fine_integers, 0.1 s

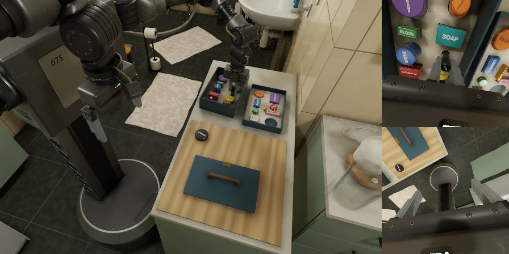R 371 -109 460, 0 0 -100, 0 -100 0, 110. L 413 552 67, 0 0 -100, 99 12 0, 18. Camera 692 -347 868, -32 56 -77, 86 51 0
37107,-10902,45965,31407,39,-7,11000,41253,55191,6682,-20824,-23480,-38,1796

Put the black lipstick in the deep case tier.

37111,-10899,45967,31408,43,-5,11000,41226,55183,6344,-20816,-23484,-40,0
